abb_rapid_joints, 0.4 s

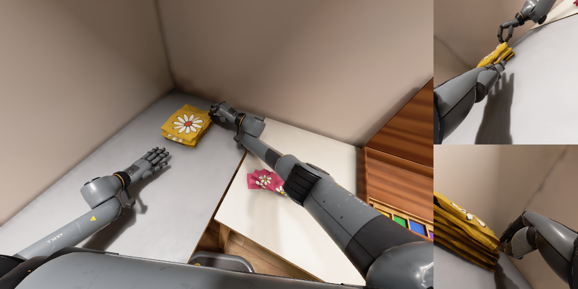R joints 53 7 -57 25 0 42 48, 727 94 845, 40 69 -61, 30 53 79, 0, tips 16 39 123, 24 54 124, 6 53 124, -13 49 121. L joints -32 61 -17 122 7 -13 38, 428 301 762, 31 -12 -94, -89 33 -33, 28, tips 59 -103 74, 33 -143 96, 6 -153 101, -22 -145 97. Torso joints 623. Base. Camera 126 8 1371, 62 7 -78, 11 -99 0
T_ROB_R: MoveAbsJ [53.3,6.6,-57.2,24.8,0.3,41.7,47.8], vmax, fine, tool0;
T_ROB_R: g_MoveTo 0.0;
T_ROB_R: Set_thumb [16.5,39.5,122.8];
T_ROB_R: Set_index [24.2,54.4,124.4];
T_ROB_R: Set_middle [5.6,53.1,124.1];
T_ROB_R: Set_ring [-12.7,49.0,121.3];
T_ROB_L: MoveAbsJ [-31.8,60.9,-16.8,121.8,6.9,-12.7,38.0], vmax, fine, tool0;
T_ROB_L: g_MoveTo 28.1;
T_ROB_L: Set_thumb [58.7,-103.3,73.7];
T_ROB_L: Set_index [33.3,-142.6,96.5];
T_ROB_L: Set_middle [5.6,-153.0,101.4];
T_ROB_L: Set_ring [-21.9,-144.7,96.8];
Set_torso [622.6];
Set_base [0.0,0.0,0.0];

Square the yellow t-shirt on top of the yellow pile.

T_ROB_R: MoveAbsJ [52.8,7.2,-57.0,25.9,0.0,41.3,47.9], vmax, fine, tool0;
T_ROB_R: g_MoveTo 0.3;
T_ROB_R: Set_thumb [18.5,52.5,117.7];
T_ROB_R: Set_index [23.2,45.5,121.3];
T_ROB_R: Set_middle [5.6,50.4,122.1];
T_ROB_R: Set_ring [-12.8,48.9,121.3];
T_ROB_L: Set_thumb [57.9,-103.1,73.7];
T_ROB_L: Set_index [33.4,-142.4,96.6];
T_ROB_L: Set_middle [5.6,-152.5,101.9];
T_ROB_L: Set_ring [-21.8,-144.7,96.9];
